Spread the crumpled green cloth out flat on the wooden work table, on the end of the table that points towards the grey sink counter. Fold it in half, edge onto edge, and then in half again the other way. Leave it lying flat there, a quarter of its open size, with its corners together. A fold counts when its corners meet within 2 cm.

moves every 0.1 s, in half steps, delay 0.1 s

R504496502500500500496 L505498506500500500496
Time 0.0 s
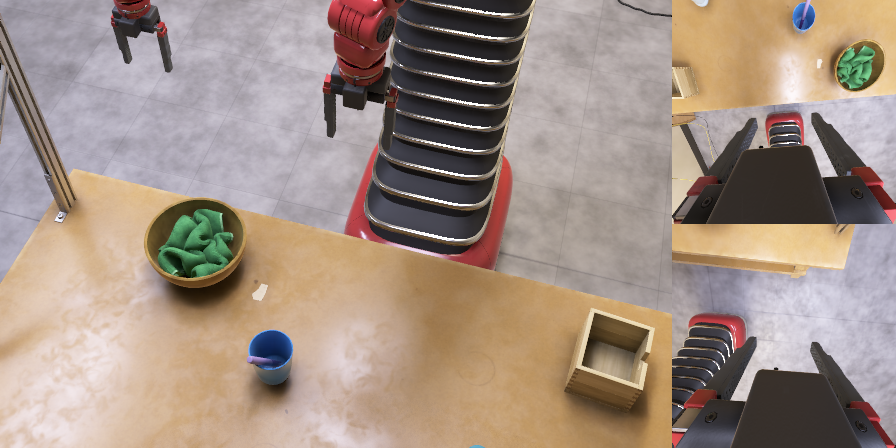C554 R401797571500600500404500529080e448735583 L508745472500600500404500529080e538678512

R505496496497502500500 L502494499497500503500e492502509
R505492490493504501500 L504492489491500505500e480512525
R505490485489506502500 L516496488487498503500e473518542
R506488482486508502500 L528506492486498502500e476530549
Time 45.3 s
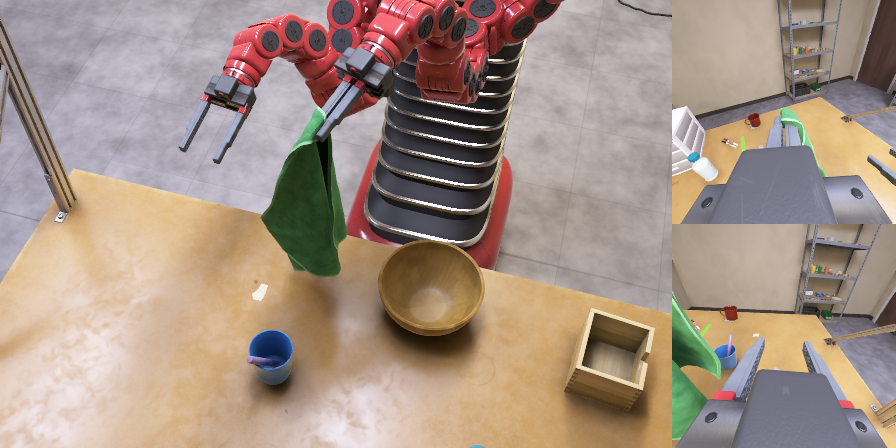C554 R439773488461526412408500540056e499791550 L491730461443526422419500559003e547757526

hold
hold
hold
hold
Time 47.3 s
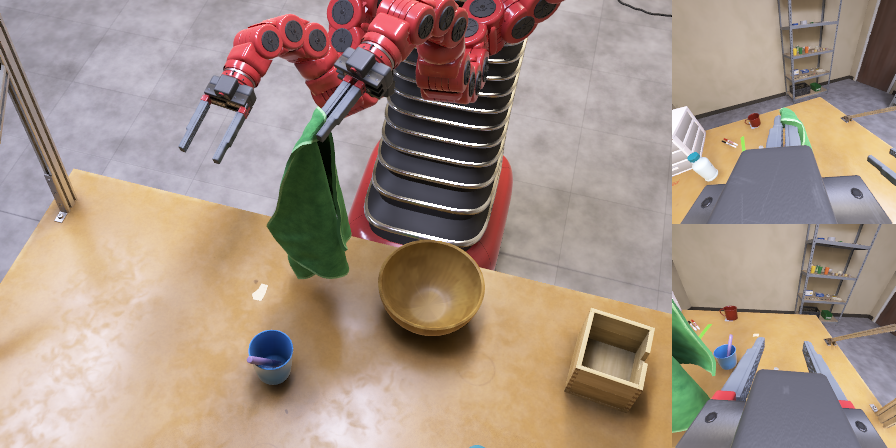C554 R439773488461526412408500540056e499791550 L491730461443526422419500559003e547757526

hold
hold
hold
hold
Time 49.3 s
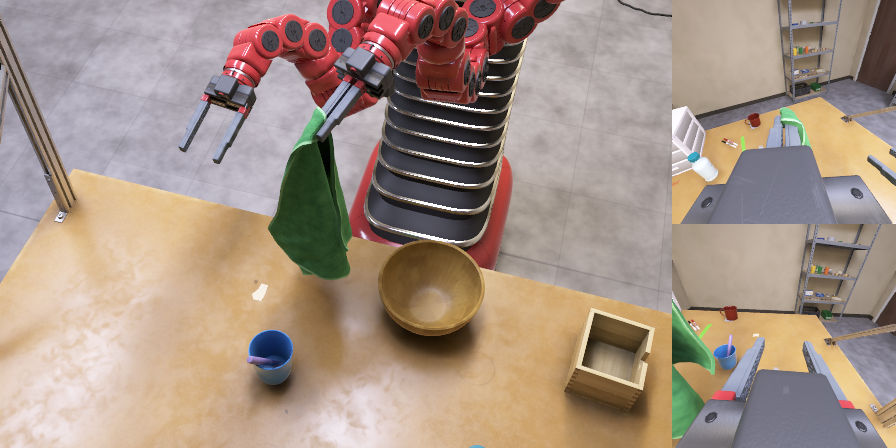C554 R439773488461526412408500540056e499791550 L491730461443526422419500559003e547757526

hold
hold
hold
hold
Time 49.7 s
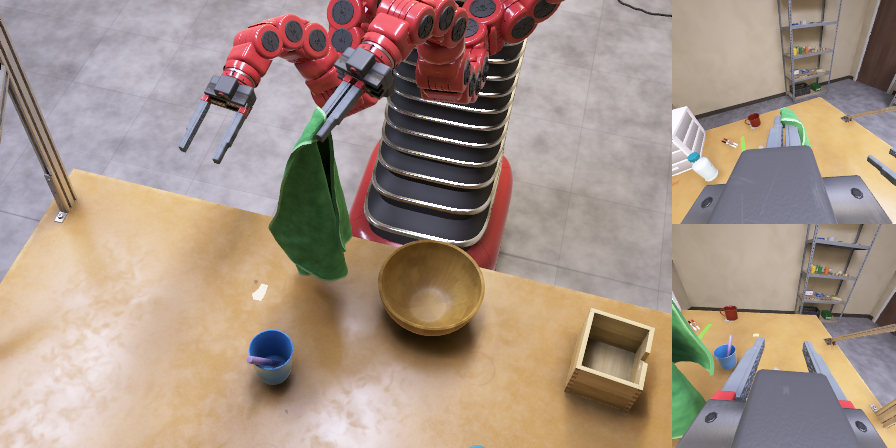C554 R439773488461526412408500540056e499791550 L491730461443526422419500559003e547757526

hold
hold
hold
hold
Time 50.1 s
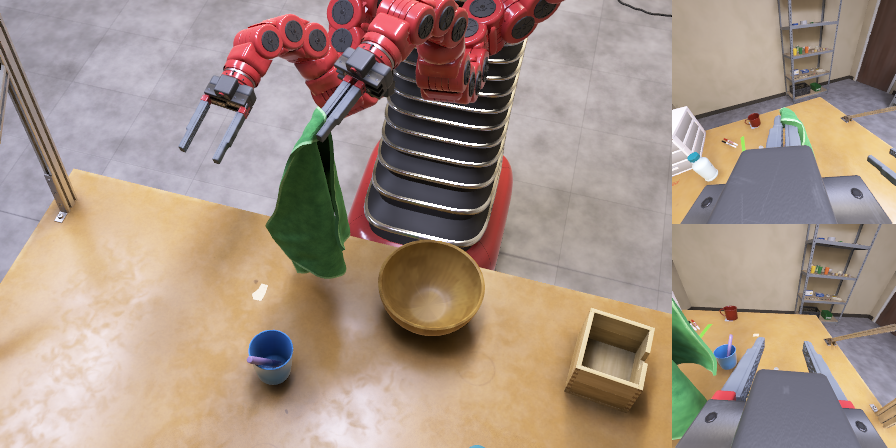C554 R439773488461526412408500540056e499791550 L491730461443526422419500559003e547757526

hold
hold
hold
hold
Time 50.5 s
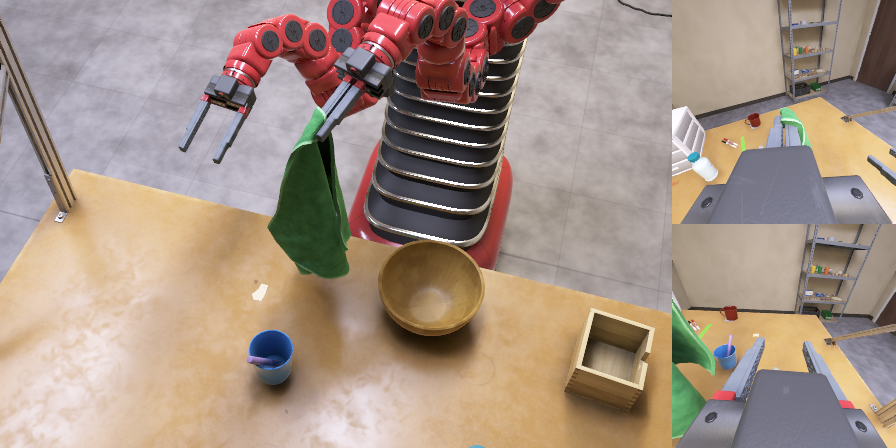C554 R439773488461526412408500540056e499791550 L491730461443526422419500559003e547757526

hold
hold
hold
hold
hold
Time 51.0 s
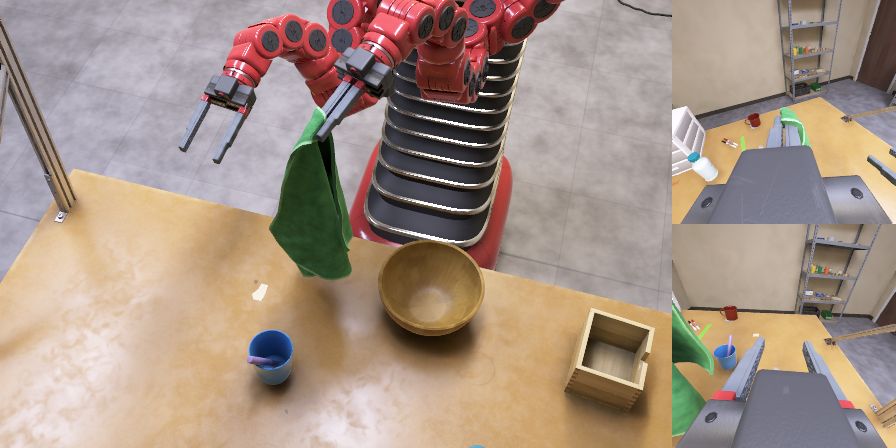C554 R439773488461526412408500540056e499791550 L491730461443526422419500559003e547757526

hold
hold
hold
hold
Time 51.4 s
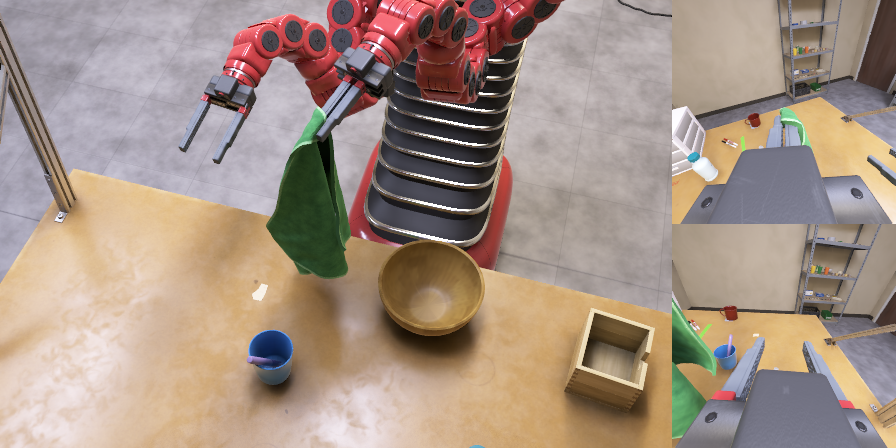C554 R439773488461526412408500540056e499791550 L491730461443526422419500559003e547757526

hold
hold
hold
hold
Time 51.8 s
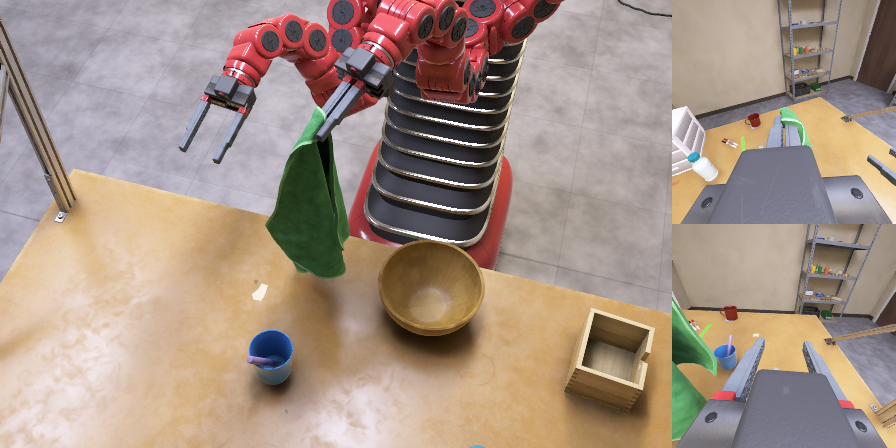C554 R439773488461526412408500540056e499791550 L491730461443526422419500559003e547757526

hold
hold
hold
hold
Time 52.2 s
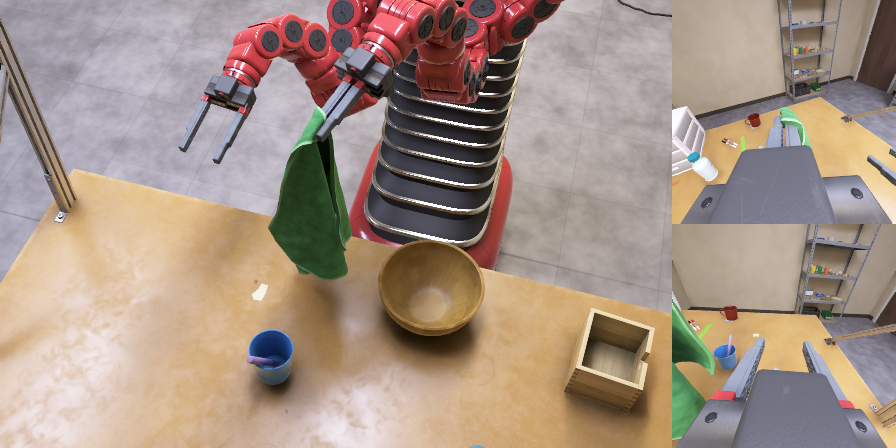C554 R439773488461526412408500540056e499791550 L491730461443526422419500559003e547757526

hold
hold
hold
hold
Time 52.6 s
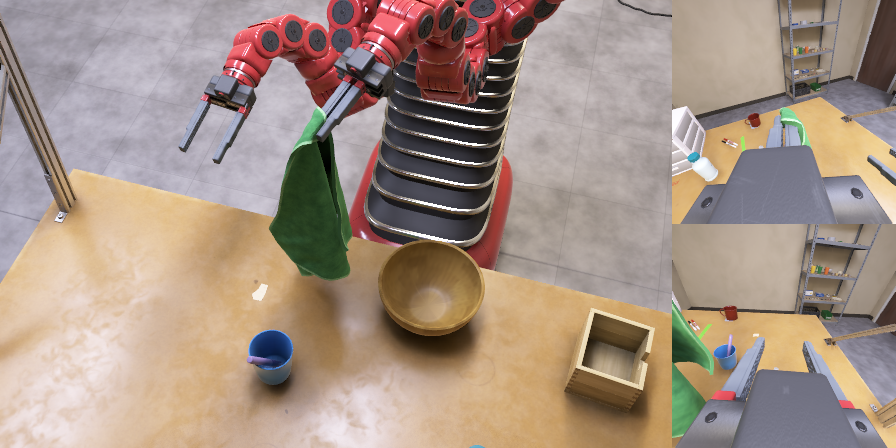C554 R439773488461526412408500540056e499791550 L491730461443526422419500559003e547757526

hold
hold
hold
hold
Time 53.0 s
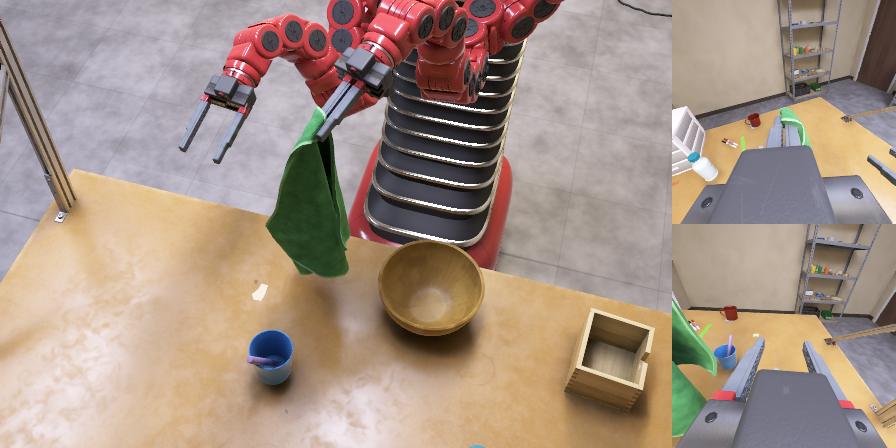C554 R439773488461526412408500540056e499791550 L491730461443526422419500559003e547757526

hold
R518514493502488493497
R532528483504476483495
R546542476506466476500
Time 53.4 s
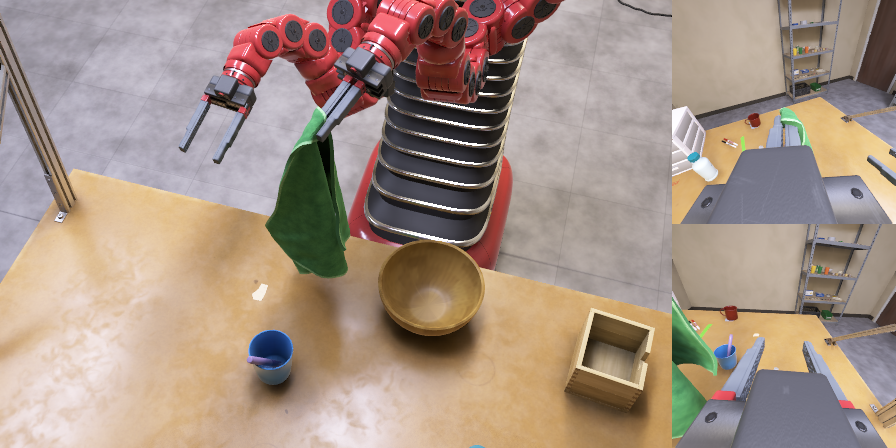C554 R439773488461526411408500540056e499791550 L491730461443526422419500559003e547757526

R550544475506462476500
R553544478506460476500e459500514 Le497500500
R554544480505460475496e451508516 Le496500501
R554544480506460474500e441516517 Le496498501
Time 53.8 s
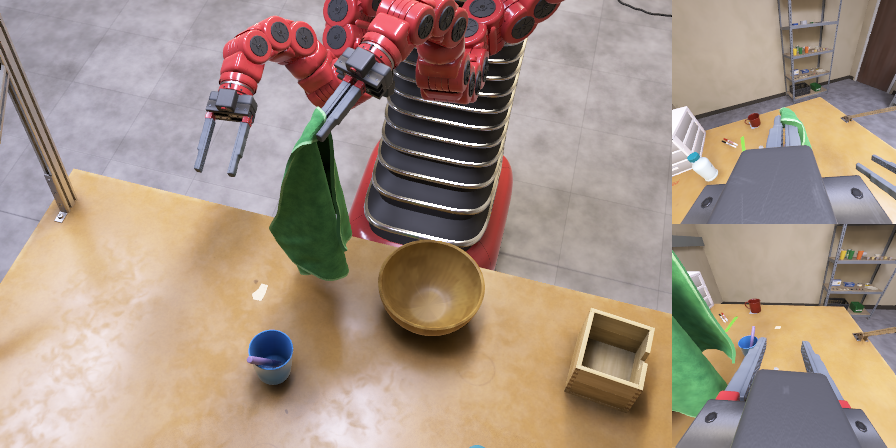C554 R446781484483532407403511522051e495790552 L491730461443526422419500559003e547757526

R554546480506458474500e435520519 Le500500503
R554546480506458474500e432520522
R554544483506458474495e430522520
R554542483506460474500e426524521 Le500500500
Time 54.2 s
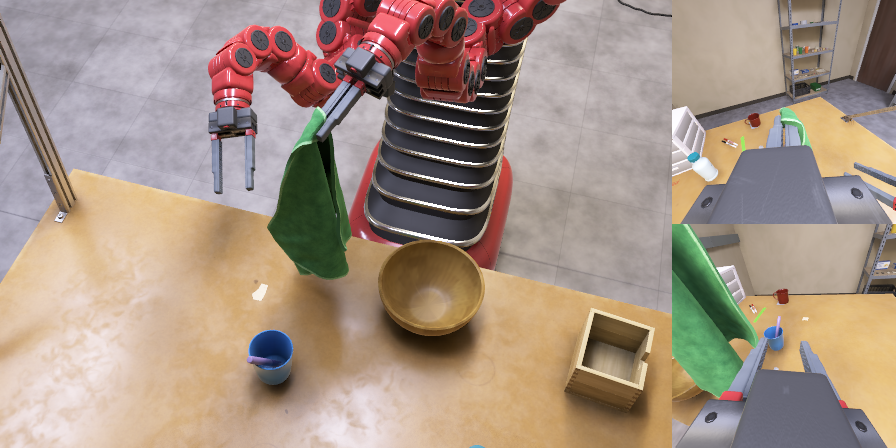C554 R454788480508536407403524501047e486793555 L491730461443526422420500559003e547757526

R554540483506460474500e422526523 Le500500500
R552542484506460474500e417526524 Le500502500
R549540487505462475500e417524524
R536530496504472480500
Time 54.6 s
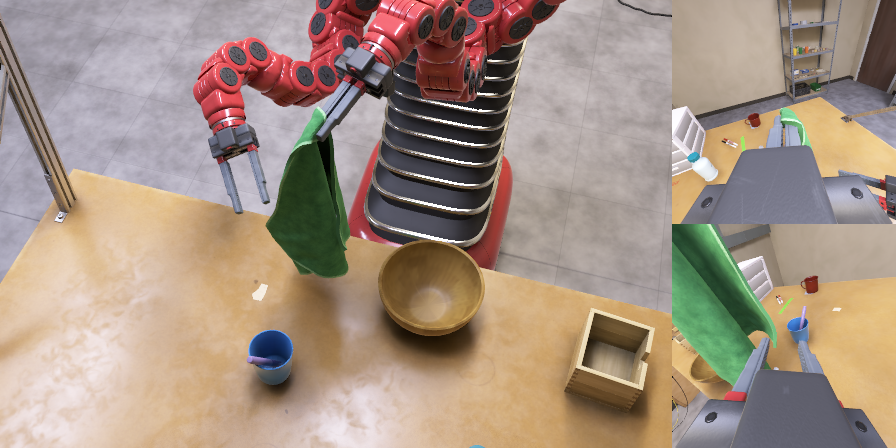C554 R461794476530536412408536484042e475797558 L491730461443526422419500559003e547757527

R518514500502484487497
hold
hold
R503498503500500500500
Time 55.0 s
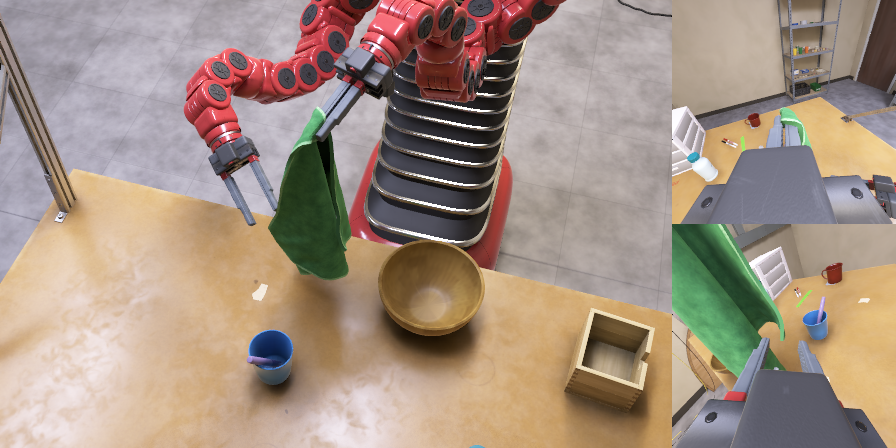C554 R466799475546535418416545471042e467798560 L491730461443526422419500559003e547757527

hold
hold
hold
hold
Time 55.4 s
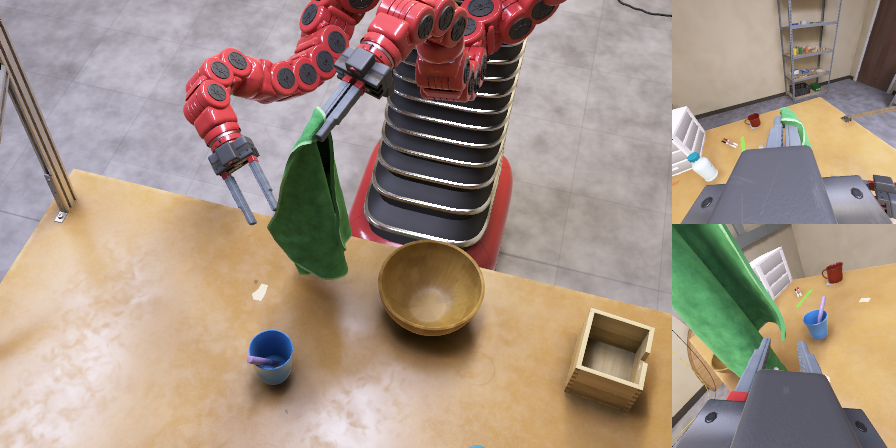C554 R466799475546535418416546471039e467798561 L491730461443526422419500559003e547757527

hold
hold
R506498500
hold
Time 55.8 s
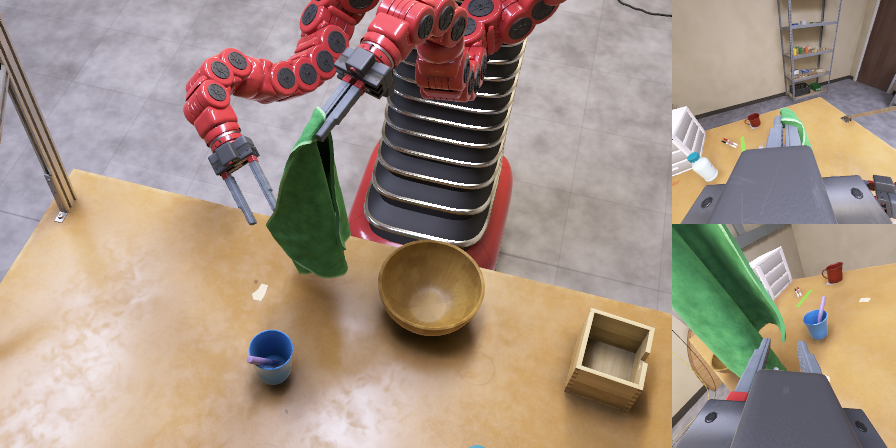C554 R466799475546535418416546471039e467798561 L491730461443526422419500559003e547757527

hold
hold
hold
hold
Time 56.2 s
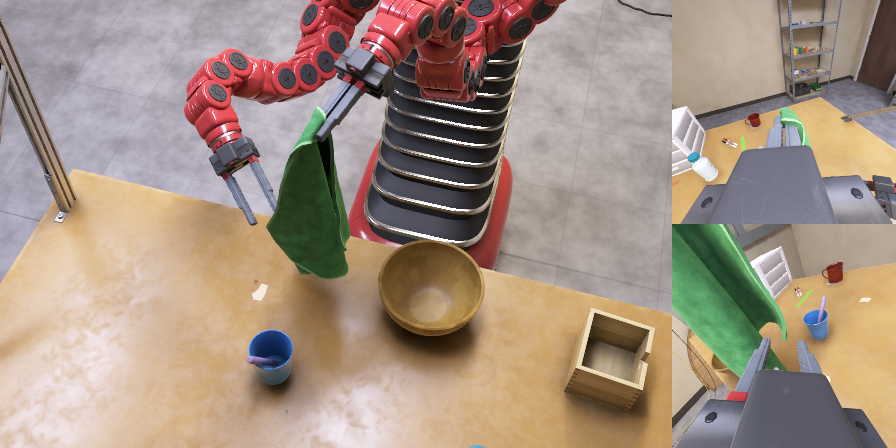C554 R467800475546535418416546471039e467799560 L491730461443526422419500559003e547757527

hold
hold
hold
R511502488
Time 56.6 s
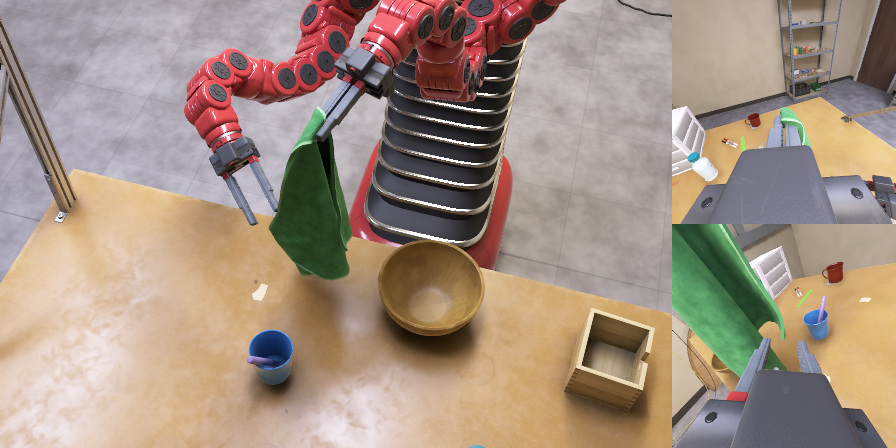C554 R467800475546535418416546471039e467799560 L491730461443526422419500559003e547757527

R519508476e505512485
R525514465e510516481
R527516461
R529514460
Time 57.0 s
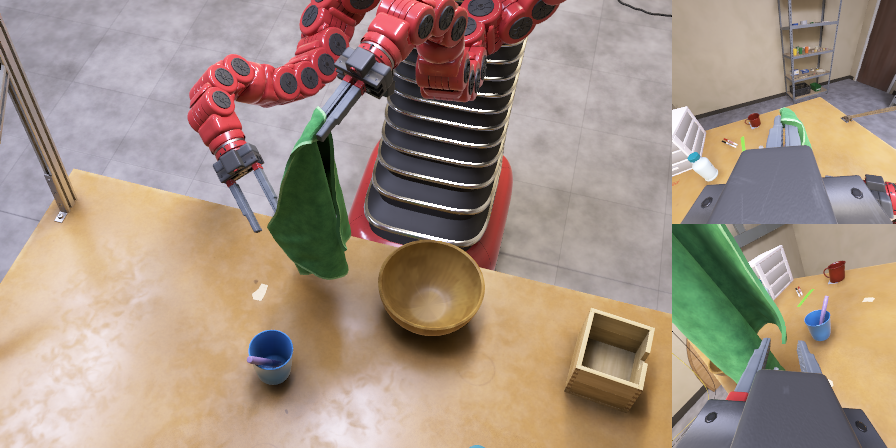C554 R469801471547535419416546471039e468800559 L491730461443526422419500559003e547757527

R526514462
R520508475
hold
R506498495
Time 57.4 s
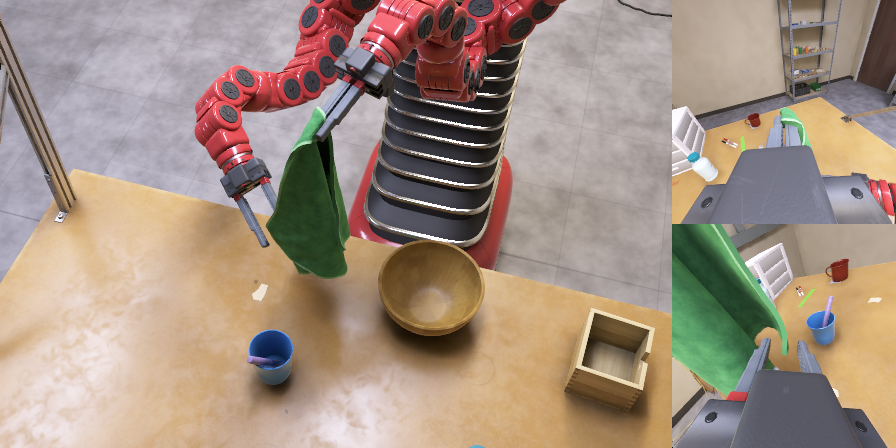C554 R473804465547535419416546471039e469801556 L491730461443526422419500559003e547757527

R503496500498502501481
hold
hold
R503496500500500500500
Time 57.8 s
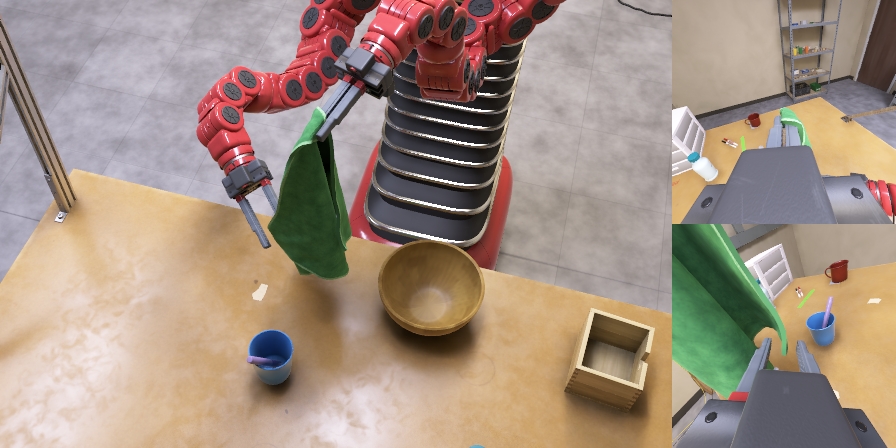C554 R473804465546535418415545471029e470801555 L491730461443526422419500559003e547757527

hold
hold
hold
R501498502500500500480
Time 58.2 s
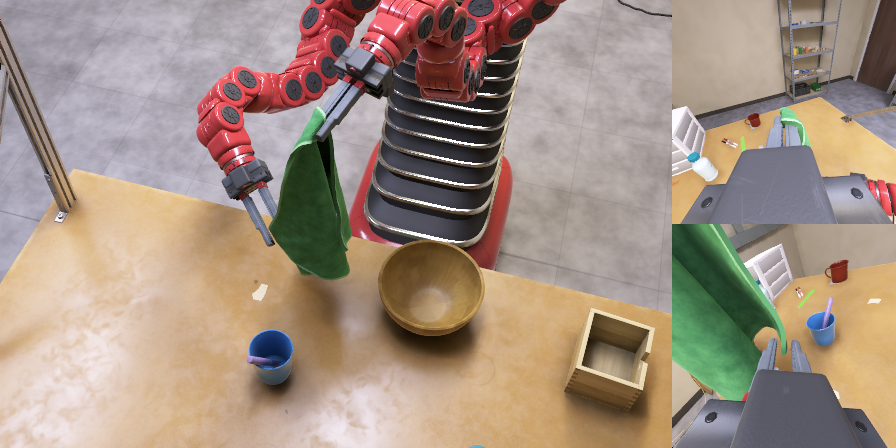C554 R473804465546535418416545471020e470801555 L491730461443526422419500559003e547757527

hold
hold
hold
hold
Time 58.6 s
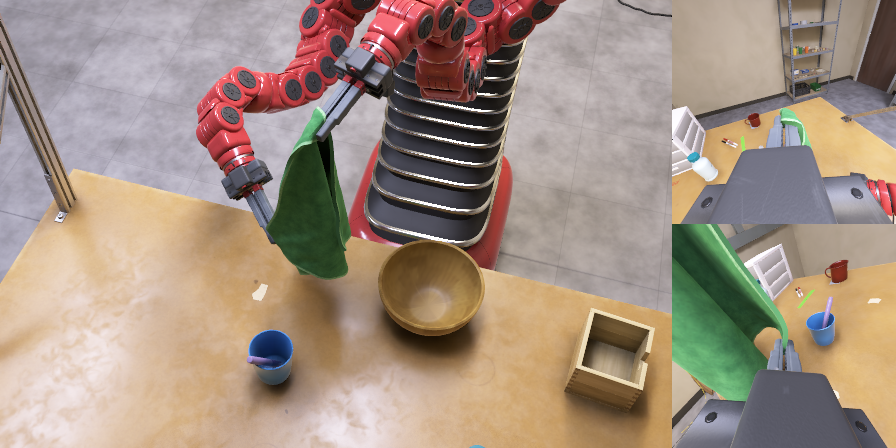C554 R473804465546535418416546471003e470801555 L491730461443526422419500559003e547757527

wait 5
R486482520493498514500 L505498512489510496500
R466466537487496527500 L505502522478520493500
R448454553481494540500 L508504530468528488500
R445448558480492544500 L507508533465534487500
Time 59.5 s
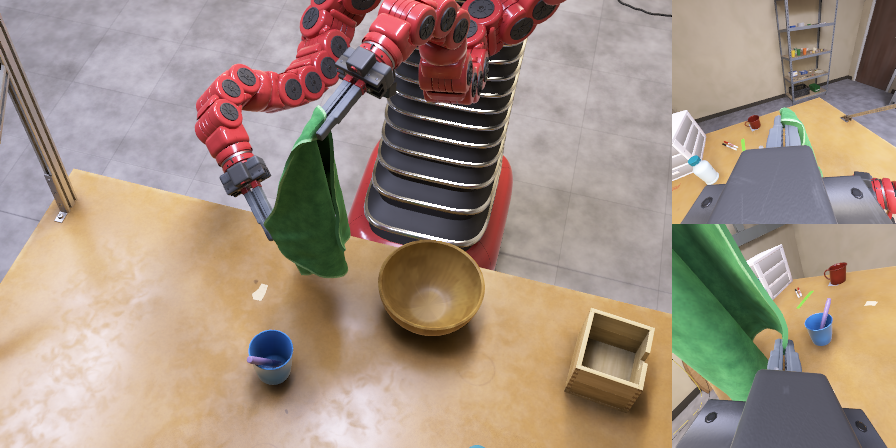C554 R471802467545535418414540470003e470801556 L491730462441523423421504562003e549759525

R442448561480490547500 L507510533464534486500
R442446561480490547500 L507510536464536486500
R443448560480490547500 L507512536466536485500
R440446559480492547500 L509508538464536486500
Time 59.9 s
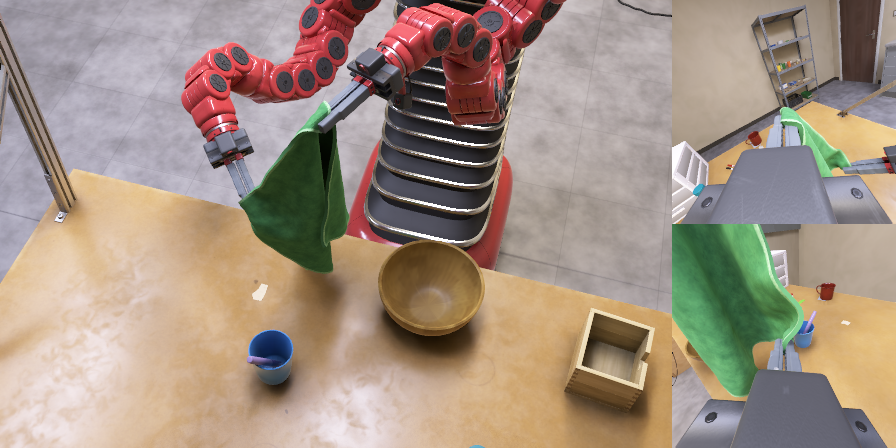C554 R461795476539536416408515464003e465798560 L492732467430514430434522571003e561766519

R439446561480492547500 L510508536464534486500
R442446561480492547500 L509510538464534486500
R442446561480492547500 L510510536464534486500
R443444560480492547500 L510510536464534486500
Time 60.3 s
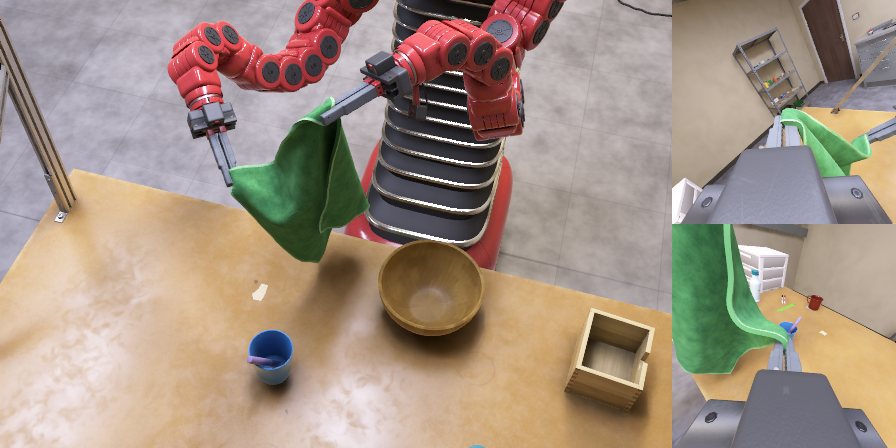C554 R452787486534536413409488460003e457795566 L493733472419507442449541576003e571772516

R447442558478492545500 L509508538464534486500
R452440557478492545500 L509506538463534487500
R458438555478492545500 L509508538464534486500
R465434554480492547500 L510508536465532487500
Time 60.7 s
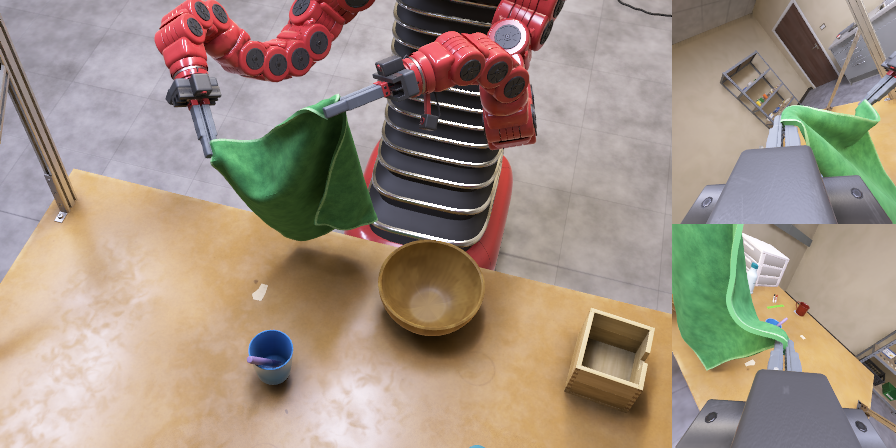C554 R444779494529535411416464459003e450792573 L494735477411504454465557574003e578776513

R472432550480492547500 L510508536465532487500
R476430549480492547500 L509508535465532487500
R476430549478492545500 L509508535464534486500
R476428549478492545500 L509506538464534486500
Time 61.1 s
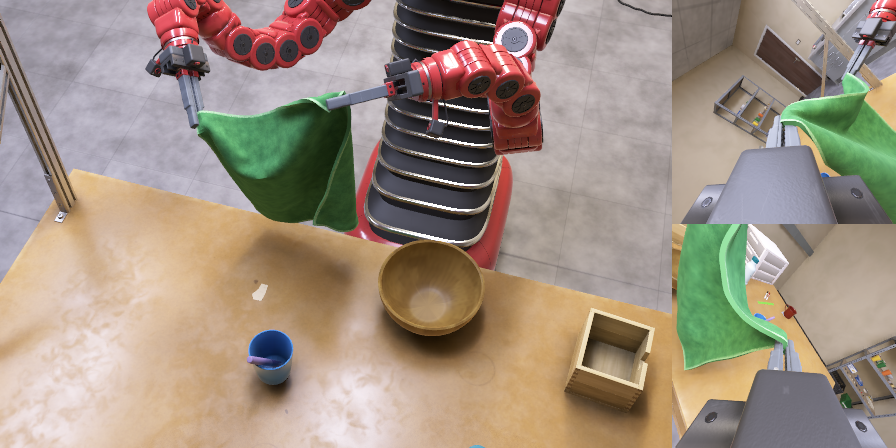C554 R437768503524531408432437461003e444787580 L495736483404503472484574565003e582778510

R476428549478492545500 L510506539463532487500
R478426551478492545500 L510504539463532487500
R479426550478492545500 L510506536464532486500
R478428551478494545500 L510508536464532486500
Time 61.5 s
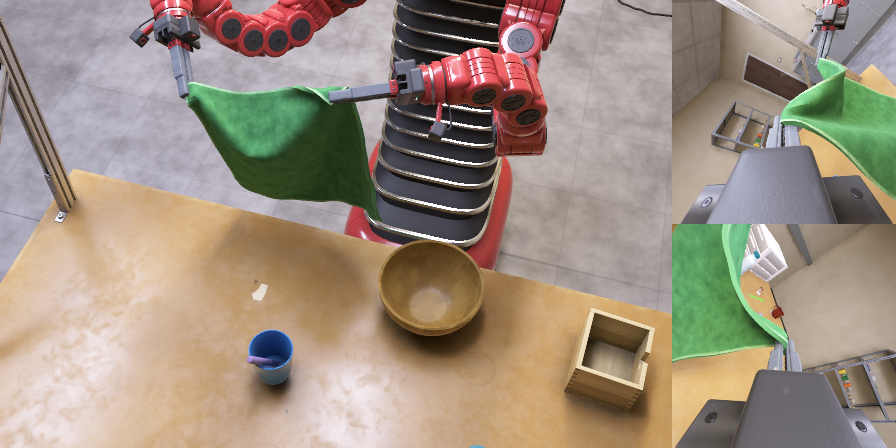C554 R433757511521526406452419467003e439781588 L496738489401506488500587550003e583778507

R478432551478494545500 L509510538464532486500
R476438552478494545500 L507514539464532486500
R471456552481496545500 L498518544462530490500
R463474553484498546500 L489520549461528497500
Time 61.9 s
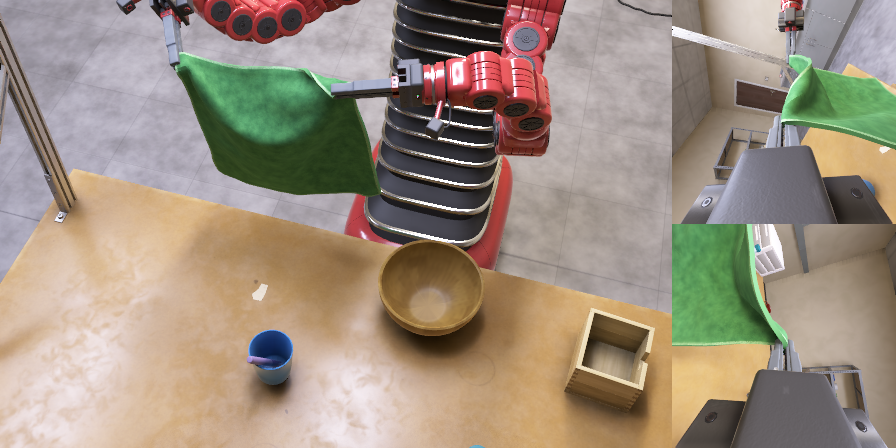C554 R430747518519521404475406475003e434776596 L497740495401513504514594531003e583775504

R455498555488504544500 L477526556459526501500
R450514556491506545500 L468532561458524507500
R446528557492508546500 L463534564457524508500
R446534557494508548500 L460536566457524511500
